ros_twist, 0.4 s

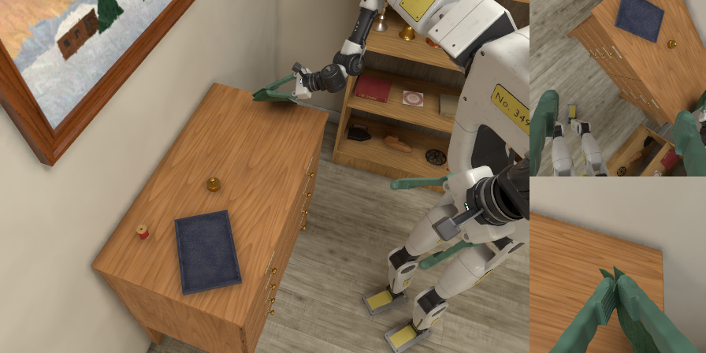R 385 -714 160, 66 -59 -46, -47 -81 37, 2. L 512 139 616, 18 -42 -89, -9 -91 41, 124. Camera 894 368 1242, -24 -54 -81, -91 41 0

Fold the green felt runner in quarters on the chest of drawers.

right_twist: {linear: {x: 0.104, y: 0.092, z: -0.032}, angular: {x: -0.15, y: 0.47, z: 0.23}}
right_gripper: {position: 0.000}
left_twist: {linear: {x: 0.000, y: 0.000, z: 0.000}, angular: {x: 0.00, y: 0.00, z: 0.00}}
left_gripper: {position: 0.124}
